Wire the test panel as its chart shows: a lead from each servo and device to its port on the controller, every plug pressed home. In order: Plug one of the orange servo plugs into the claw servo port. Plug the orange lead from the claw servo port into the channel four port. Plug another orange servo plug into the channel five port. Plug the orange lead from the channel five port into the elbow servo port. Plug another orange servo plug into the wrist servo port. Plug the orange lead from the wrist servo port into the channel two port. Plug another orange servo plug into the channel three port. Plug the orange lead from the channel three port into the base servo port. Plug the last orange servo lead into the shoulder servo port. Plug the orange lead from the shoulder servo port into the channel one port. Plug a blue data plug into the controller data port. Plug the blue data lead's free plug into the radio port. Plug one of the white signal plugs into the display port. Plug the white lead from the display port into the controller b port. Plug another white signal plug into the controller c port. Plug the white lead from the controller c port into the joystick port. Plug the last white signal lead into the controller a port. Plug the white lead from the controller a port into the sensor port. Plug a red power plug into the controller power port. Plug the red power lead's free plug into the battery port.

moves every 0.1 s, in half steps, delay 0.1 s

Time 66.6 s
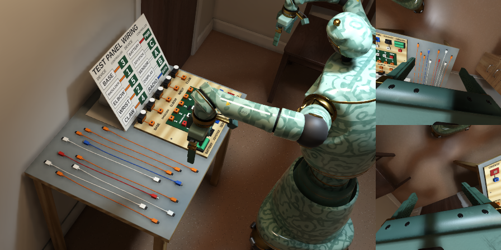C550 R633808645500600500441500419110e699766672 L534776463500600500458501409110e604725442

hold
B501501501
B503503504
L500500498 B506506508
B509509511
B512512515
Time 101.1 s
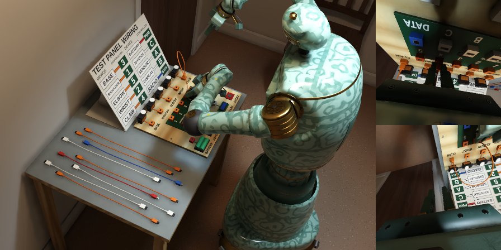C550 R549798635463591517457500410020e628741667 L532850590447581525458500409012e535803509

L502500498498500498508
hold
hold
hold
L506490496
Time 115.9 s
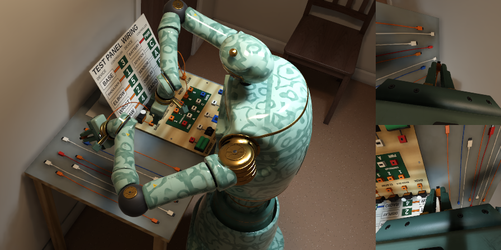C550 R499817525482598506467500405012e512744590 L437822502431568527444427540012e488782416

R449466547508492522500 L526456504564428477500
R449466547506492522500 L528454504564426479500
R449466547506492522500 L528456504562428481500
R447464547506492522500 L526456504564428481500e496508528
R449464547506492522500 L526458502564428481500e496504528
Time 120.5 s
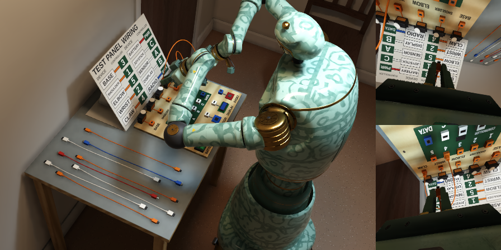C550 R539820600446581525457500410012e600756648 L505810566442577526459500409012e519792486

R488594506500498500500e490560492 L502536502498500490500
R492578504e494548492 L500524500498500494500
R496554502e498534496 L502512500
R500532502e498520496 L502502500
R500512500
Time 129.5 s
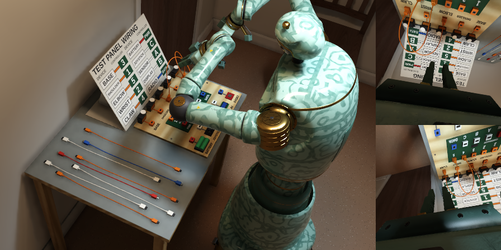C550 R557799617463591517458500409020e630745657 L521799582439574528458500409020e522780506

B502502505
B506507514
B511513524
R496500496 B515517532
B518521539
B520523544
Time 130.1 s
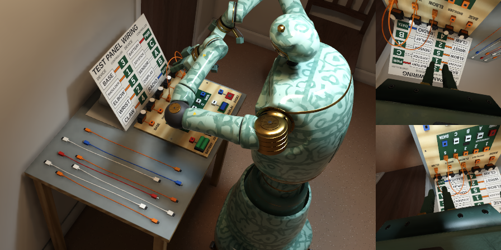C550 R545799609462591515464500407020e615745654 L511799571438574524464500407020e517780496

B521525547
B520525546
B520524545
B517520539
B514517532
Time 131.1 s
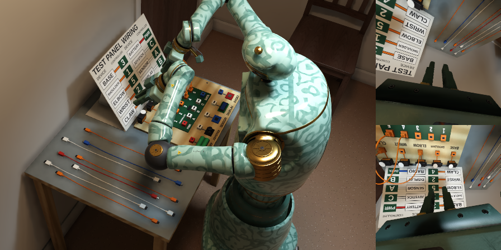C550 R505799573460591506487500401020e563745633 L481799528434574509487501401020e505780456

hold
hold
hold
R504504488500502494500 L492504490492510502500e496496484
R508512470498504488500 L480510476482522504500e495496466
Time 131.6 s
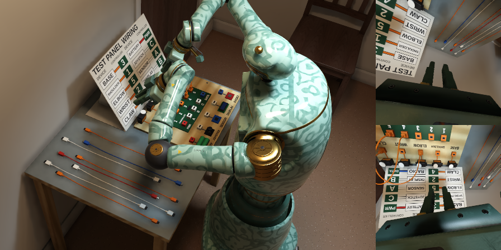C550 R505799573460591505487500401020e563745633 L481799528434574509487500401020e505780456

R511522444496506478500 L463520455466540507500e499514442
R517530426494508468500 L451528439452556511500
R521536412493510462500 L441534429444566513500e511538412
R521540408493510460500 L435536425440570515500e515528406
R521540406491510458500 L433536423438572519500
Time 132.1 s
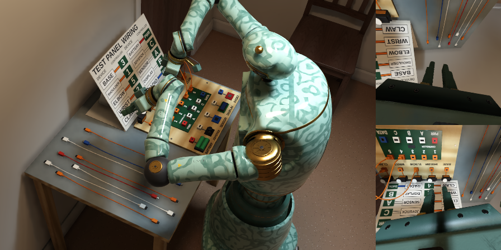C550 R508805558482598504480500402020e547741621 L471805516432572512451467419020e505785440

R523540406489510458500 L435536425436572519500
R523540406489510460500 L441536433436570521500
R521540408487510462500 L445536443436570521500
R521538412487510464500 L451536457436570523500
R521536414487510464500 L456534473436568523500
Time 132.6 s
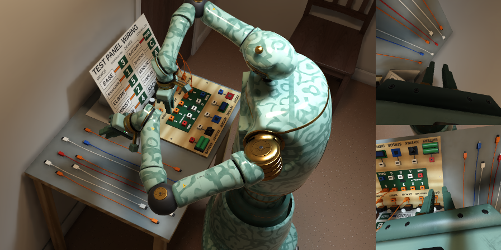C550 R514816533520598495471501404020e529746601 L453815498429568518430428494020e509784418

R521536416487510464500 L462534481436566525500
R521538416485510464500 L464536485436566525500
R521540418485510466500 L464536487434566527500
R521544422484510468500 L464536489434566529500
R519558436484508468500e497596456 L468536498434564529500
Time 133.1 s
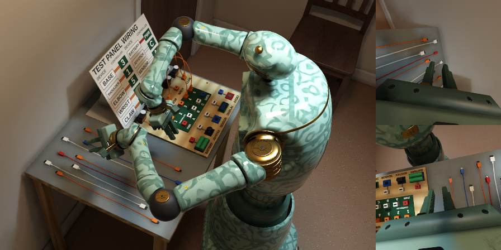C550 R519826510550584481463501407020e520761585 L442825493427563525469436570020e510780413

R517572454486506470500e511622466 L472534506436562529500
R516584472486504474500e522626472 L476532514438558531500
R516588486488502478500e530614472 L480530514444552529500
R512570494492500484500e526582476 L488522512458540521500
R508546498494500490500e520552482 L494514508472526514500
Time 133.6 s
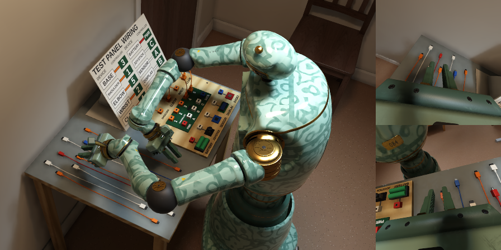C550 R523845498570564469459500409020e523790574 L435834494425558532529486595020e508776417

R504524500e512528492 L498506504486512508500
hold
hold
hold
hold
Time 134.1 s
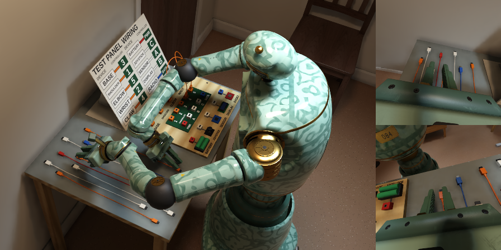C550 R524851498573560467459500409020e526797571 L434836495425557533541500591020e507775419

hold
R498502496500502500500
R496504492
R498506494
R502506498 L500498500
R502510500
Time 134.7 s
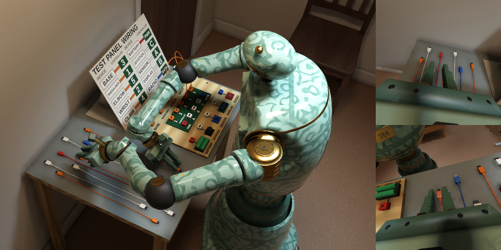C550 R523852497572560466458500409020e526797570 L434837495425557533541500591020e507775419

R500512500
R500512500
R502512500
R502510500
R502506500
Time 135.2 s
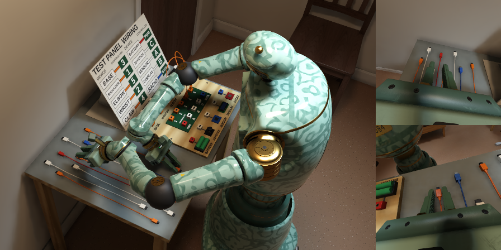C550 R524856497572560466458500409020e527799569 L434836495425557533541500591020e507775419

R500502500e504510500
R500502500502500500480e504508500
hold
hold
hold
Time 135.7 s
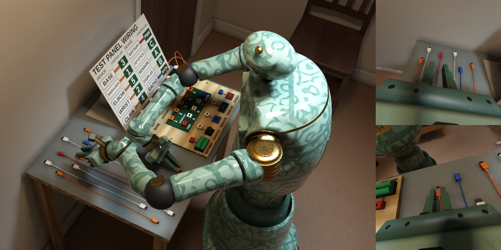C550 R523856497572560467458500409012e527800569 L434836495425557533541500591020e507775419

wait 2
R504500500504500506500 L502500504
R506496498506500514500 L504500508
R510486496512500526500 L508498514
R512478494515500536500 L512498522
R516478492517500542500 L515504540e492502528
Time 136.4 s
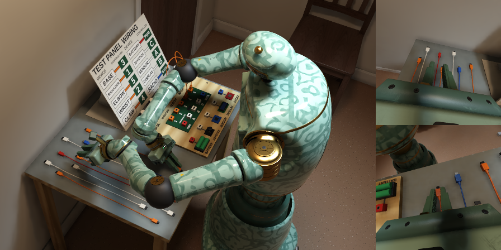C550 R525854496563572471458501409012e526798572 L434836497425557533541500591020e507775420

R518480490515500540500 L519512556
R518482490515500536500 L523520578500502500500
R520484490516500532500 L529528594
R522486488514500532500 L530530602
R520486488512500530500 L529532600500502502500
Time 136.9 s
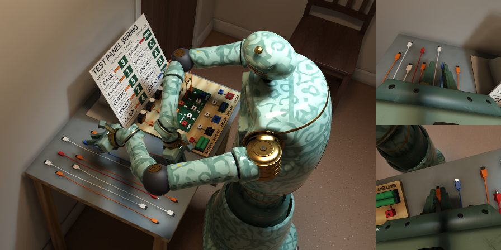C550 R530850494534593484458500409012e522786574 L441842517426558534542500591020e504780433

R518488490512500526500 L527538588
R514492492510500520500 L521544568
R510494496506500512500 L513540542
L506532520
L502518504
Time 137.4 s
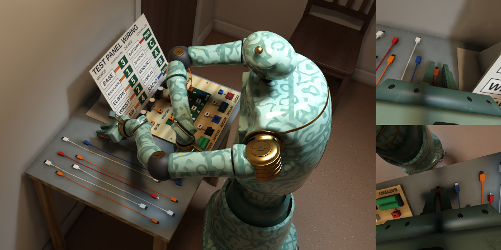C550 R533848492516598492457500410012e519778567 L446852535426558534542500591020e507790452

L502504500
hold
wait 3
R502500498502500502500
L500500498
R500498500500500500500
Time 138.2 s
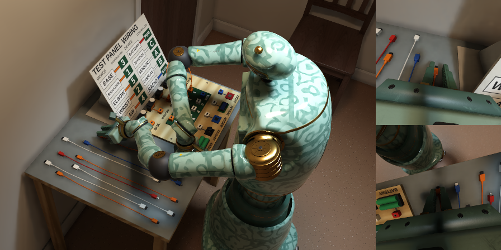C550 R533848492516598493457500409012e519778566 L446854535426557535542500591020e508791454

hold
hold
hold
L504500496500496500500
L508504494500490500500
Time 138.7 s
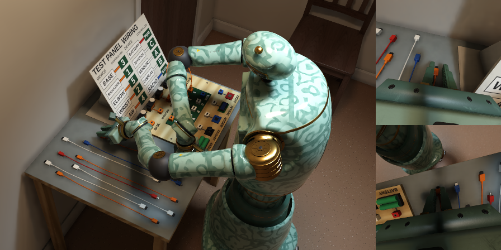C550 R533848492516598493457500409012e519778567 L446854535426557534542500591020e508791454

L506506496
L502506500
L500508498
L502512500
L502512500
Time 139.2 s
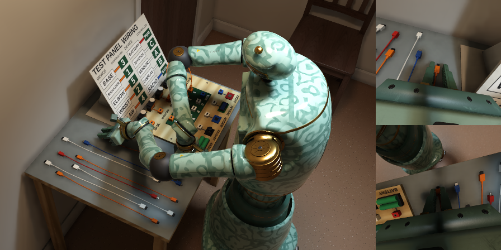C550 R533848492516598493457500409012e519778567 L447856534424558531538500592020e508793454

L500512500
L500510500
L502506500
L502502500
hold
hold
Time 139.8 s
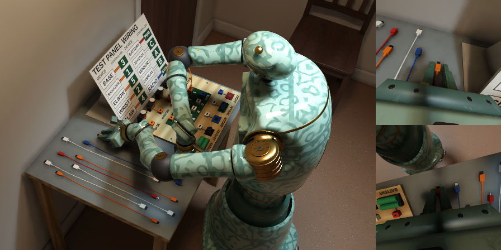C550 R533848492516598493458500409012e519778567 L447859534424557531538500592020e509795455

L502504500500500500480
hold
hold
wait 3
R500488504500500502500 L506490492
R498474510502500504500 L510474480500498496500e488478472
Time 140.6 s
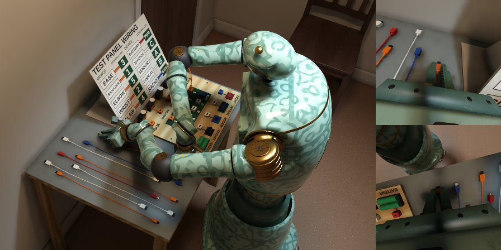C550 R533848492516598493457500409012e519778567 L447859534424557531538500592012e509795455

R494458520504500506500 L515450462508492490500e483468446
R490446528506500510500 L515436442520482484500e485466422
R483442534506500512500 L509430422534470479500
R479442538508500514500 L501432408544462475500
R475444542510500516500 L497432402548456471500
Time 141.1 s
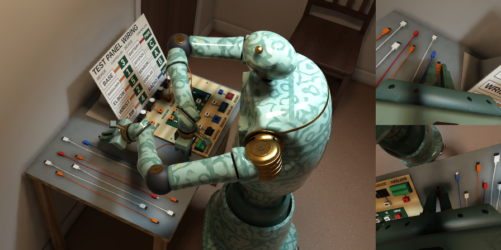C550 R530836499507600496458499409012e518767571 L450844520427561530521479595012e506788439

R475448542510500516500 L497434404550452471500
R471450546508498516500 L501436416552448471500
R467452550508496518500 L507442436556442471500
R459458555510492518500e513462540 L516448468560436473500e512502472
R451462561510490520500e515472548 L524450492562430475500e504510496
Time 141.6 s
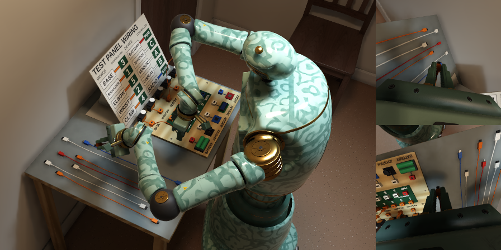C550 R523822511491600503460499409012e520751578 L450828498431567527468438571012e511786416

R447462565510488520500 L528452506564428475500e500518514
R447464565510488520500 L532454514566426477500e498522524
R445462565508488522500 L534452515568424479500
R445464567508488524500 L534454517568424479500
R447464567508488522500 L532454516566424481500
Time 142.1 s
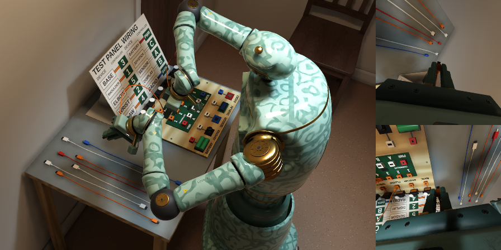C550 R508812529471595508470499404012e525745593 L458816500430568520429430492012e511790419

R445464567508488522500 L532454516568422483500
R445464565506488522500 L532454516568422485500e495518550
R447464563506488522500 L532454514568424485500e495514552
R449464563506488522500 L532456514564426487500e497514554
R453468557504490520500 L530460514558432489500e497512554
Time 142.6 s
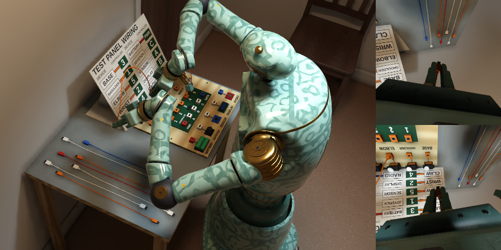C550 R494803546452587509482500402012e535745610 L466804504430570513456472415012e510796431

R465476543502492516500 L522468512544450493500
R478486528502494510500 L514478506530466496500
R490492512502498506500
L502496500504494500500
hold
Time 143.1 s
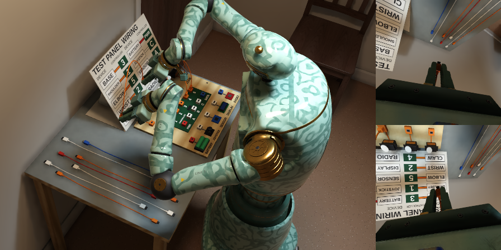C550 R487799555443582508487500401012e542749619 L470799506430571509487500401012e510797440

hold
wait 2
R500498498
hold
R500498498
hold
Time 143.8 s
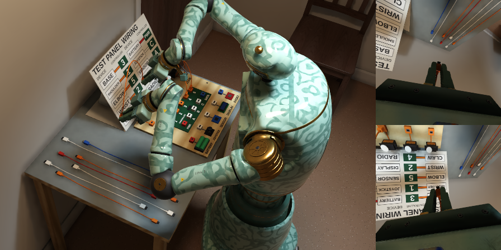C550 R487799555443582508487500401012e542749619 L470799506430571509487500401012e510797440

hold
R502500500
B498499496
B493496483
B487493466
B481490451
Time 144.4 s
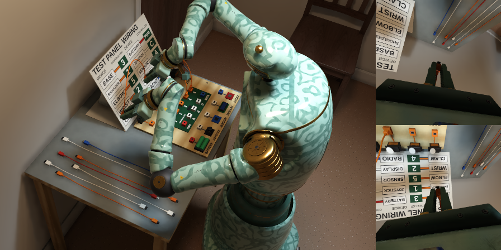C550 R490799559444582510484501401012e545749621 L472799512430571511484500401012e510797443

B476488441
B474487436
B474487437
B477488445
B483491459
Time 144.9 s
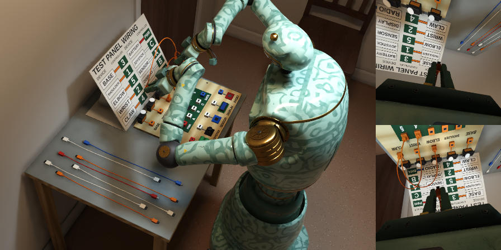C550 R520799589447582522463500407012e585749636 L492799546434571526463500407012e513797470

B490495475
hold
hold
hold
hold
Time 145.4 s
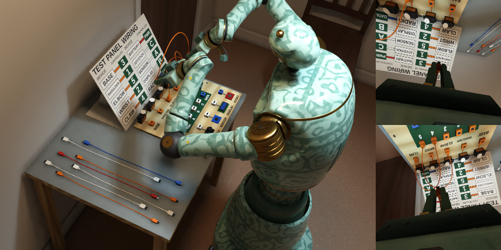C550 R529799595448582525457500410012e601749640 L499799555436571530457500410012e516797479

hold
hold
hold
hold
R500514504 L514506500500500498500e494488498
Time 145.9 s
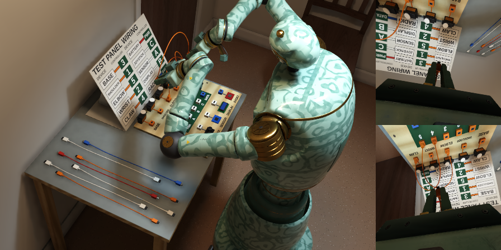C550 R529799595448582525457500410012e601749639 L499799555436571530457500409012e516797479

R496532508500500502500 L528514502498500496500e488476496
R490558518502498504500 L550528505496500494500e484464502
R486580524502498504500 L566540505496498490500e482454508
R484598526502498504500 L566548505494498486500e484452512
R482604522502498504500 L554548503494498486500e490460514
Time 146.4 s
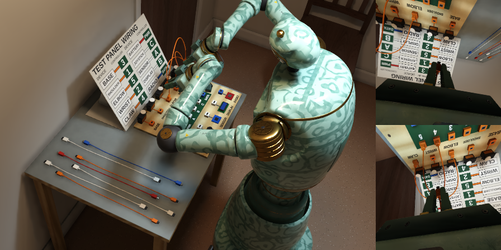C550 R526813600447581525458500409012e602757641 L510806556439574527459500409012e513790480

R482608516 L536548501494498486500e498486510
R482604510500498502500 L520544500494498486500e506512504
R486594506 L512534500496498490500
R492578504 L508522500498500494500
R498554502 L504510500
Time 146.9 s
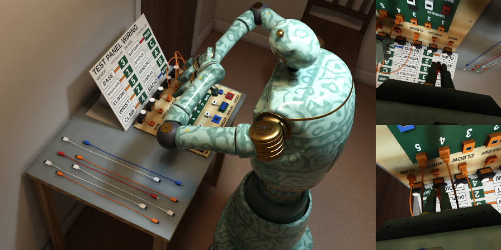C550 R521840603445580525458500409012e600774639 L517817556447582523460500408012e513788482

R500532500 L500502500500500498500
R500512498
hold
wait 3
L502500500
R502498502 L504500500
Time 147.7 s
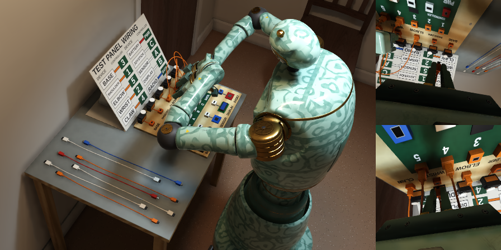C550 R521846603445580525458500409012e600779638 L517818556448582523460500408012e513789482

R502498504
L502498500
hold
hold
R498504498
R496508498
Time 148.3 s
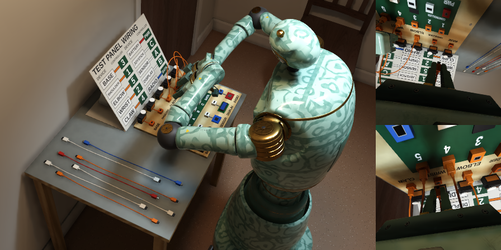C550 R521846604445580525458500409012e600779638 L518818556448582523460500408012e513789482

R496508498
R498508500
R502508500
R502508500
R502508500
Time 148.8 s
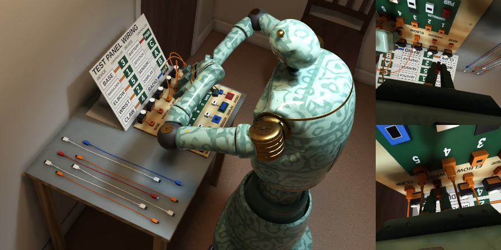C550 R520848604445580525458500409012e599780638 L518818556448582523460500408012e513789482

R500508500
R502512500
R502516500
R502520500
R502520500
